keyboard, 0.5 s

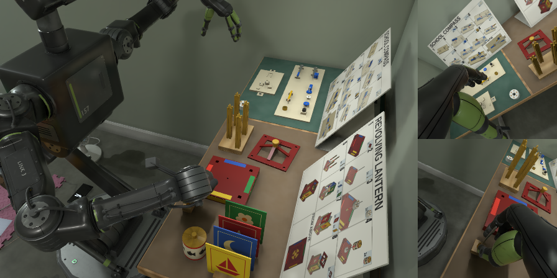R -71 700 588, -27 96 11, 38 0 92, 6, tips 15 32 124, 15 63 125, 7 43 74, -10 40 66, -21 39 59. L 25 482 1100, 0 100 0, -92 0 38, 96, tips 15 12 123, 21 -106 124, 4 -106 125, -13 -107 122, -28 -104 102. Base. Camera 1540, -2 65 76, 100 2 0

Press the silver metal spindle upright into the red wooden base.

R> d1 f11 s1 i1 j3 z2 thumb 0 -2 1 index 0 0 1 middle -1 0 0 little 0 0 1
